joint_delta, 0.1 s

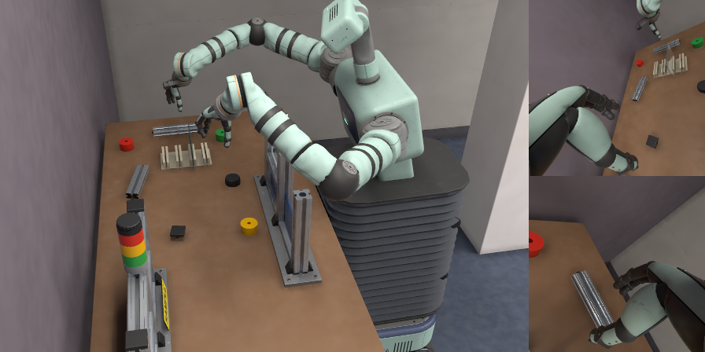R joints 100 70 -87 83 102 -107 139, 636 -378 148, -1 5 -100, 37 -93 -5, 62, tips 13 2 104, 18 76 106, 4 76 105. L joints 95 76 -41 97 135 -96 33, 544 200 359, -3 -9 -100, -69 72 -4, 63, tips 5 -4 104, 18 -84 106, 3 -75 106. Torso joints 146. Base. Camera 645 1470 1142, -14 -80 -58, -99 17 0

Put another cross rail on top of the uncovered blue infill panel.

R459459478395482511550500t500500500i500500500m500500500 L499500500500500500500500t500500500i501499500m500500500 B500500500
